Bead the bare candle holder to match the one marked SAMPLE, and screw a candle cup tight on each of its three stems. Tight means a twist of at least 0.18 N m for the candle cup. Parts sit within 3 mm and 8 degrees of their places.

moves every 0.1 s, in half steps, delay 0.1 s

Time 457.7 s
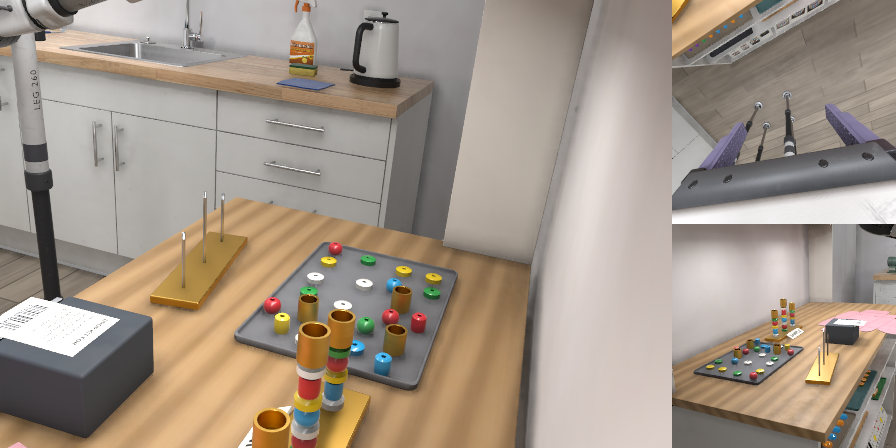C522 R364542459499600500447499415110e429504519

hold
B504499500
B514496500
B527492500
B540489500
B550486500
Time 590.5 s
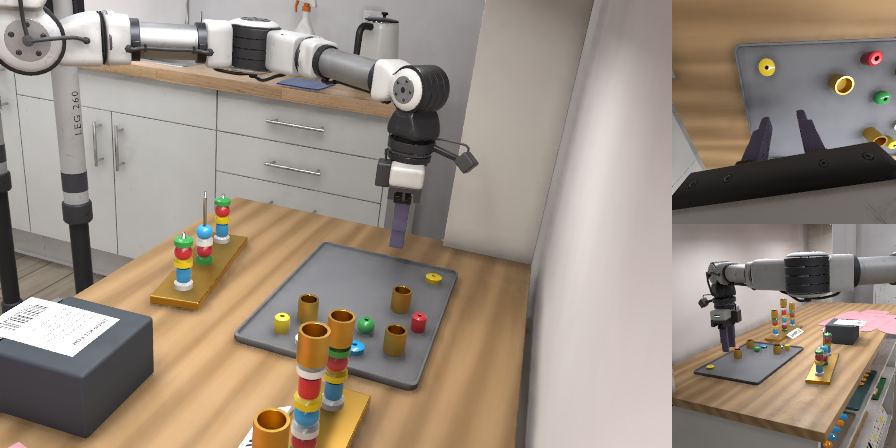C522 R537598464499600499486499401035e468536521

R558520502
R539514501
R523508501
hold
hold
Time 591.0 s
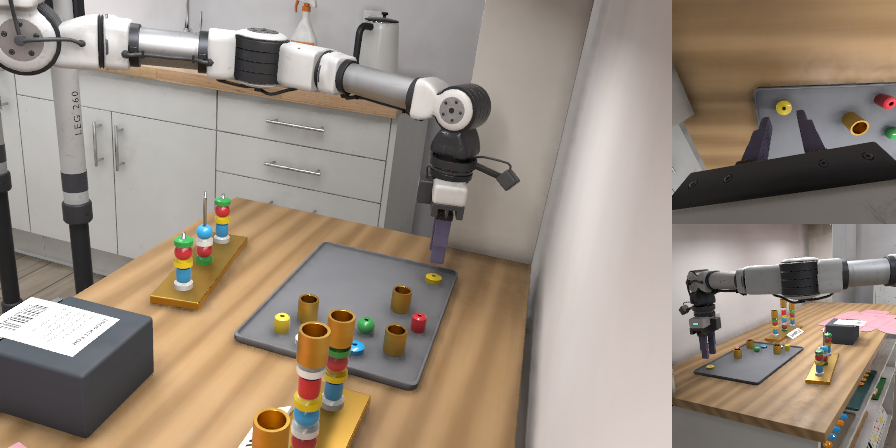C522 R549602465500600499486499401035e471538512

hold
R502500499
hold
hold
hold
R500514500
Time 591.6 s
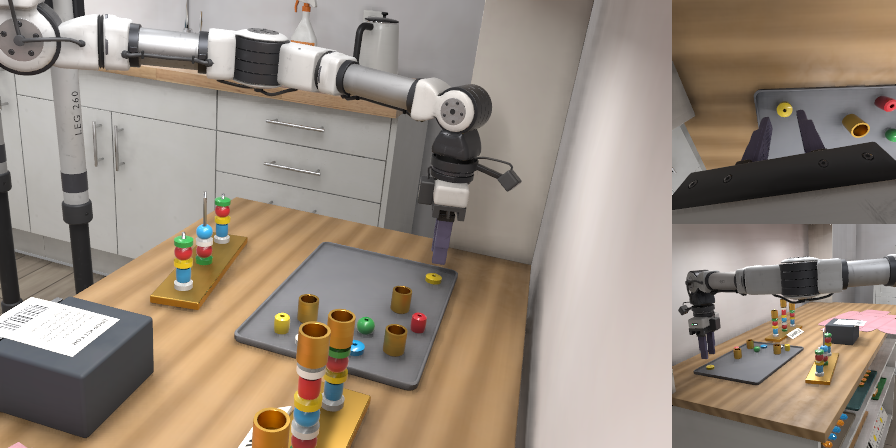C522 R549602465500600500486500401035e471538512

R500528500
R499538498
R500540500
R500532500
R500520500
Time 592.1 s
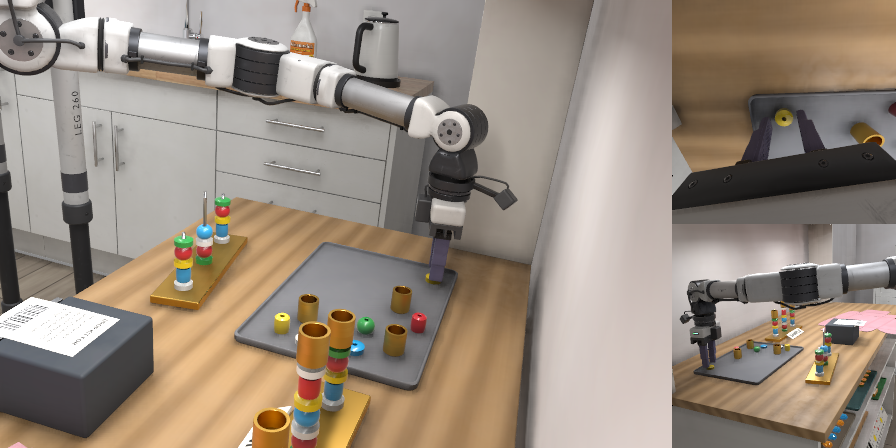C522 R549611465500600500486500401035e471542511

R500510500
hold
hold
R500498500500500500486
hold
hold
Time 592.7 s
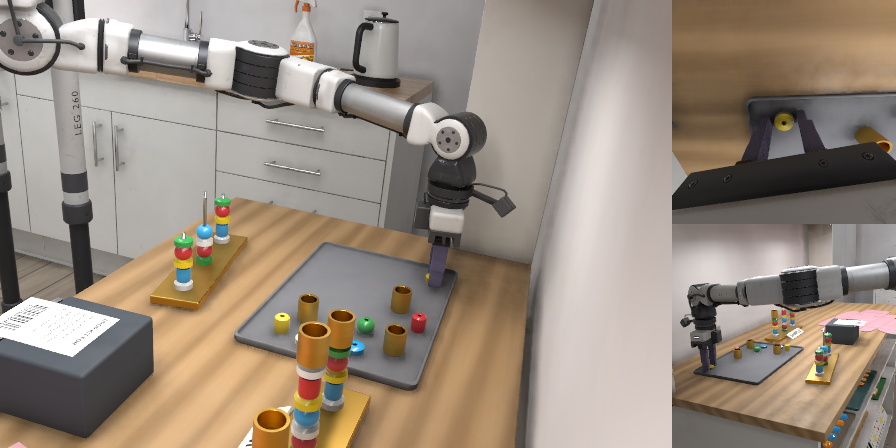C522 R549612465500600500486500401035e471543511

hold
hold
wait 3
R500484500
R498466501
R487444501
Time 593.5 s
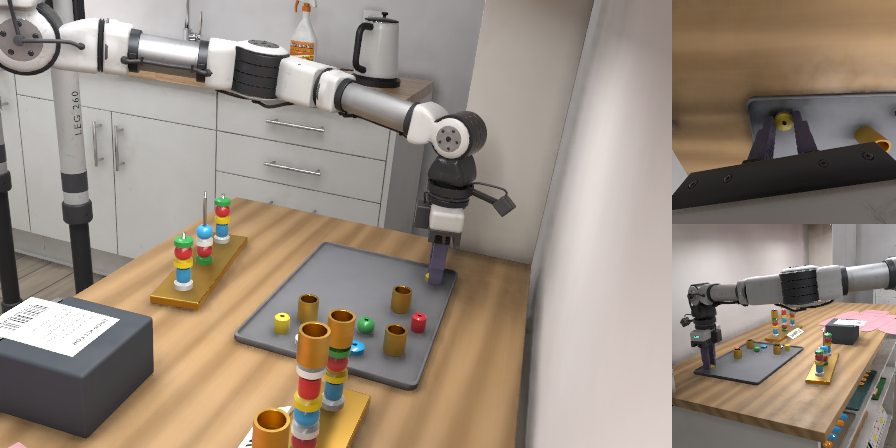C522 R549610465500600500486500401025e471541511

R470432499
R439436497
R410450495
R397460495501500502500
R394464495e471484567
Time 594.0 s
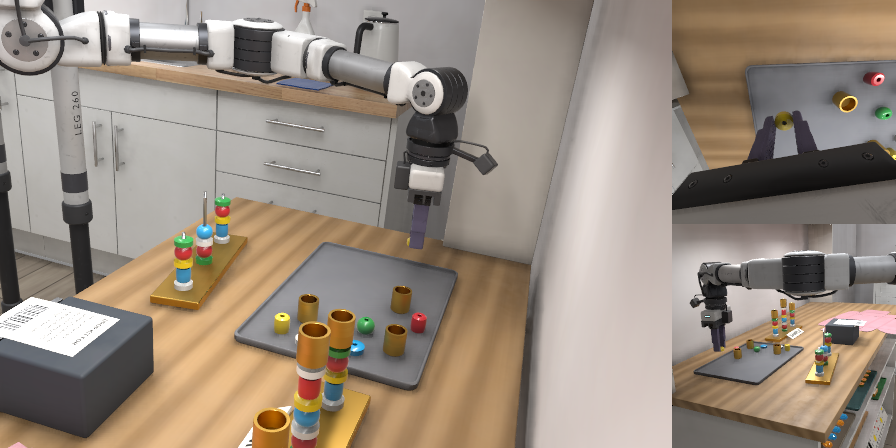C522 R534594464501600500486500401025e466532528

R394468495e471492559
R394468495e472486552
R393466493
R393466493
R392468496
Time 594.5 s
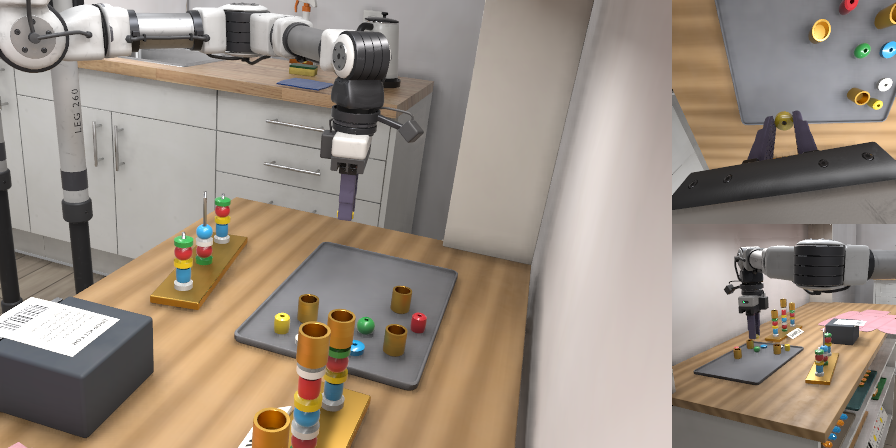C522 R505585463501600500486500401025e458528542

R394466495
R393466493
R393466493
R399468494
R406470495
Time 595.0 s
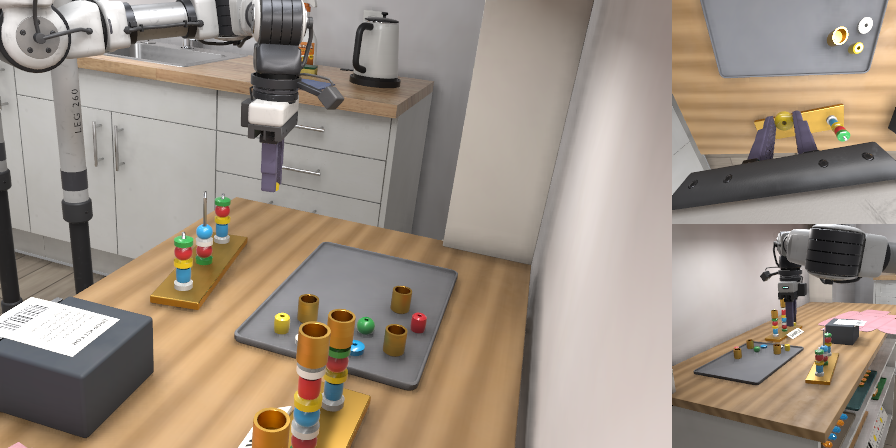C522 R476576461501600500485500401025e452522549

R419474494
R435480495
R457486496
R474492498
R487496498
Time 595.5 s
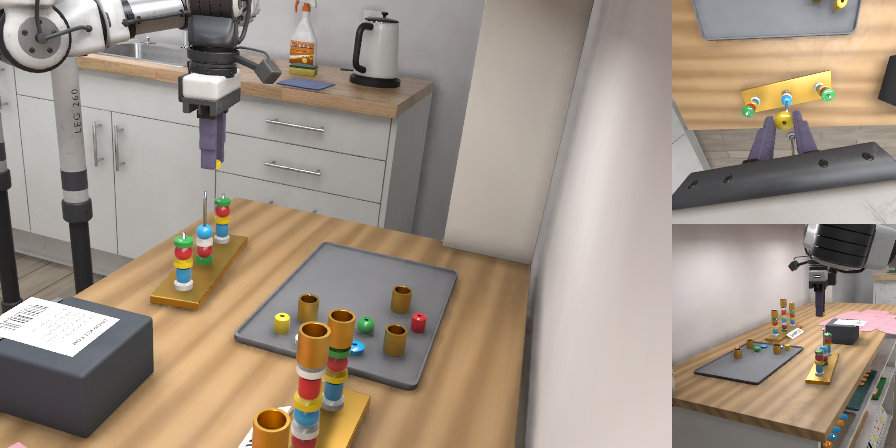C522 R459570461500600500486500401025e450519550

R495498498
hold
hold
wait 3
R500514500
R500530500
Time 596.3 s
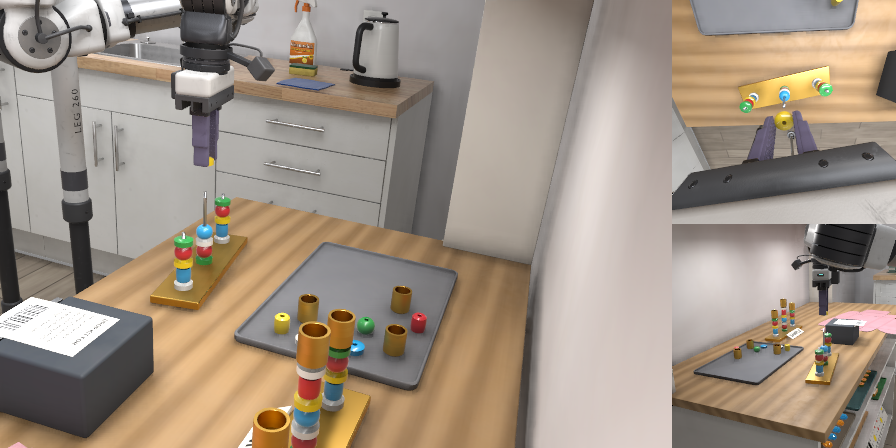C522 R458570460500600500486500401025e450519550

R500540500
R500542500
R500534500
R500526500
R500530500
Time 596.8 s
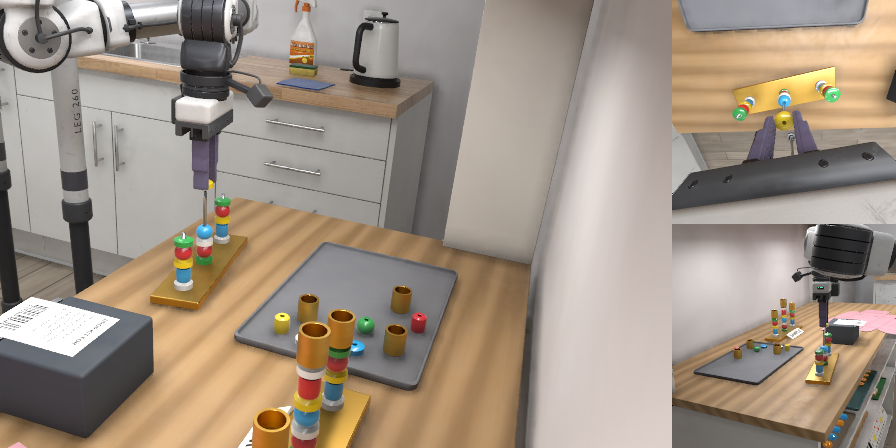C522 R458580460500600500486500401025e451524551

R500542500
R500548500
R500548500
R500538500
R500524500
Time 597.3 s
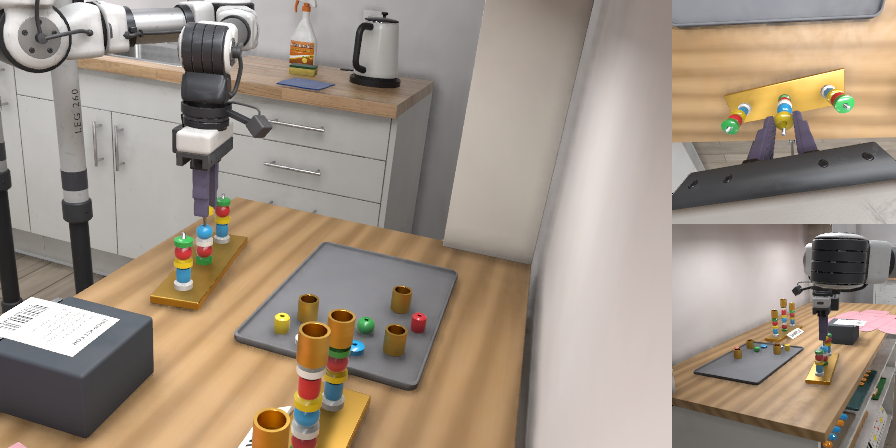C522 R458591460500600500486500401025e452529551

R500510500
hold
R500500500
hold
R500500500500500500515
R500500500500500500510
hold
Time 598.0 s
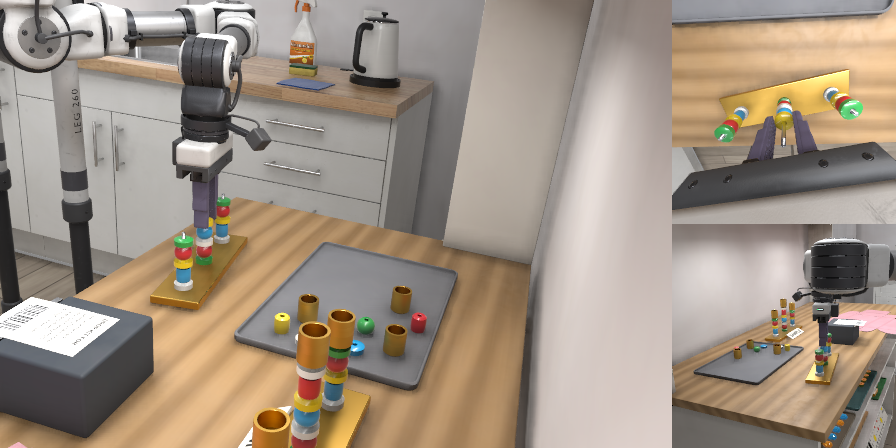C522 R458593460500600500486500401025e452530551

hold
R500496500
R500484500
R500466500
R500440500e496476502
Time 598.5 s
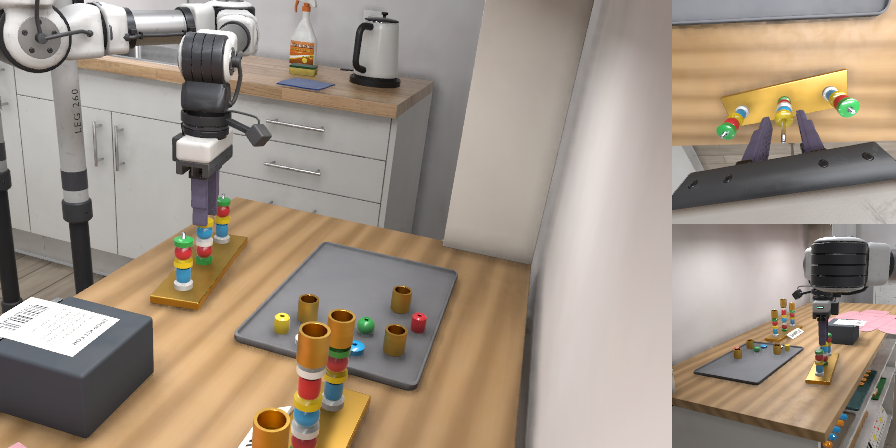C522 R458590460500600500486500401035e452528551

R505424497500500500495e498472501
R526436490e507474487
R550462479
R576492467500500500505
R594512459
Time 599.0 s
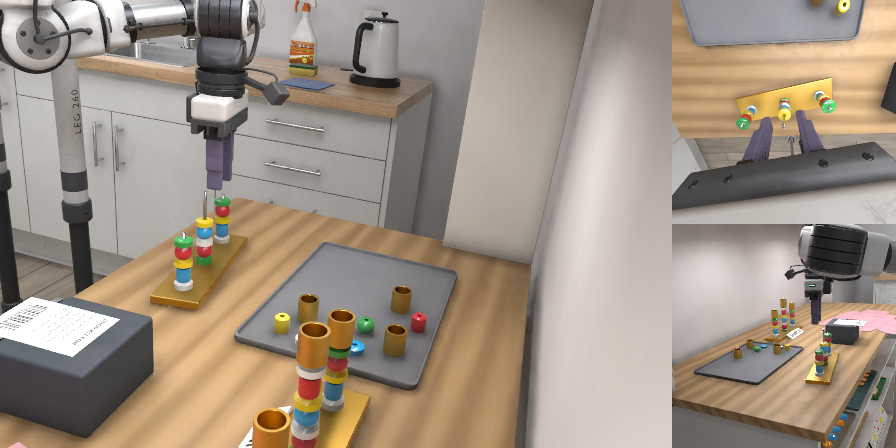C522 R468577456500600500485500401030e455523546

R600528458
R600534458
R600538458
R600538458
R599540459
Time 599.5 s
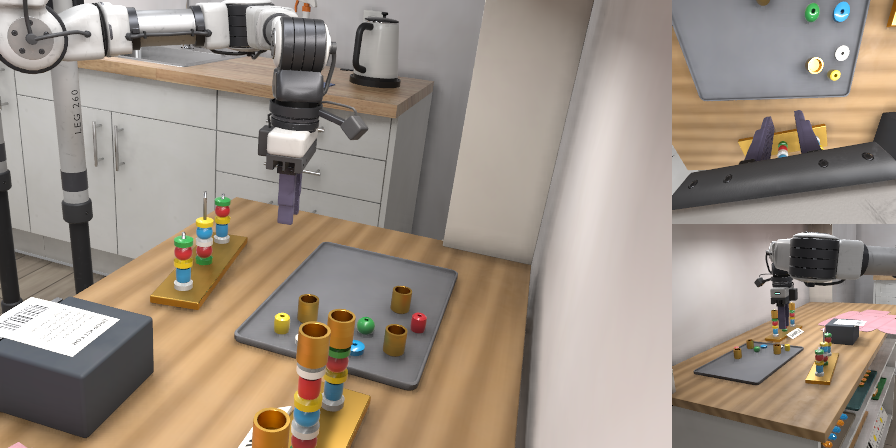C522 R495586445499600500485500401030e465528530

R599538459
R600538458
R600540458
R599538459
R595536461
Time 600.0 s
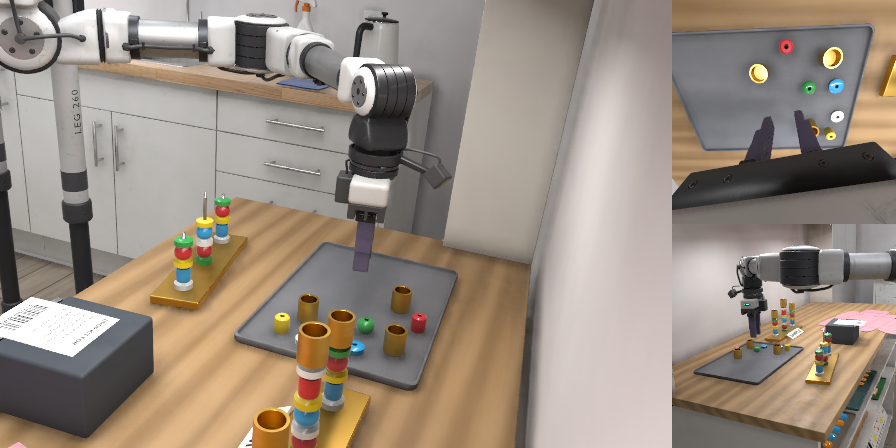C522 R521596434499600500486500401030e472533509

R582532466
R567526472
R547518481
R530512488
R515506494
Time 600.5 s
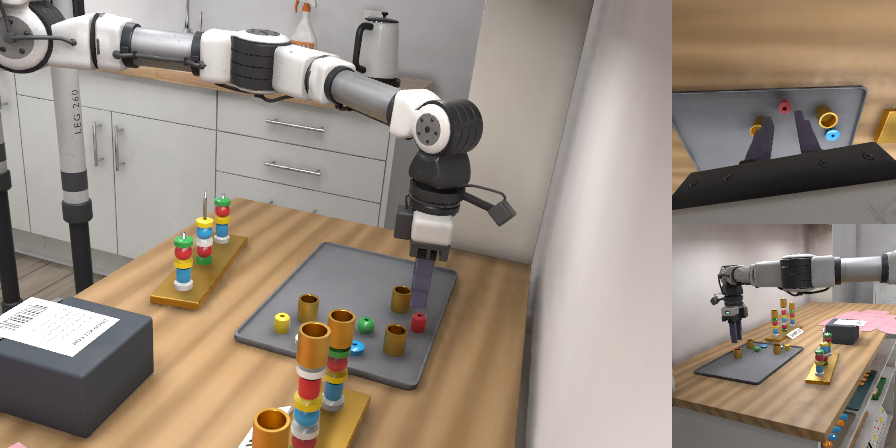C522 R537602427499600500486500401030e473537491

hold
hold
hold
hold
R500514500
R498526501
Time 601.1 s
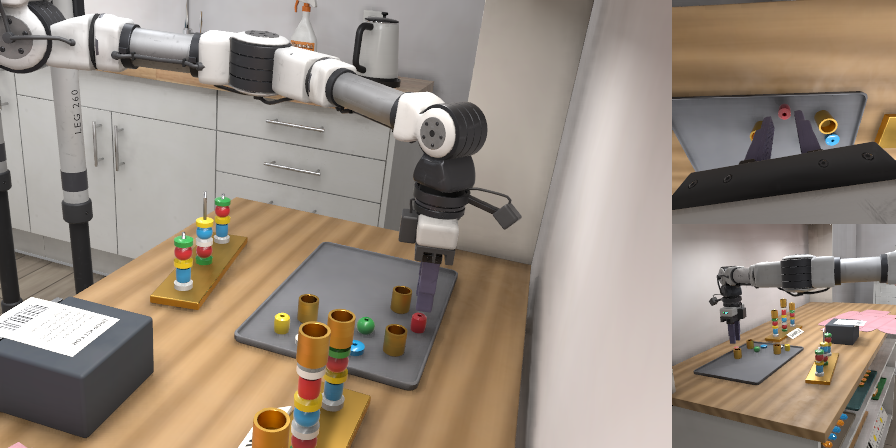C522 R537602427500600500486500401030e473538491

R498536501
R498538501
R500530500
R500518500
R499508498
